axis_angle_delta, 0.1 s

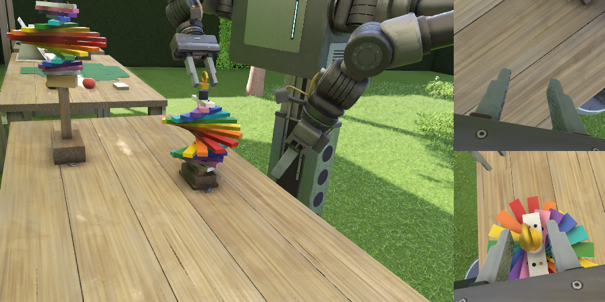R 400 39 267, 14 66 -74, 98 -21 0, 38. L 383 294 133, 19 -38 -91, -89 -45 0, 42. Base. Camera 952 721 427, -64 -68 -36, -74 66 9

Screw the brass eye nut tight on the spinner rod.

right position: -0.1 0.0 -0.1; rotation: -0.80 0.11 0.59 6.7
left position: 0.0 0.0 0.0
base: 0.0 0.0 0.0
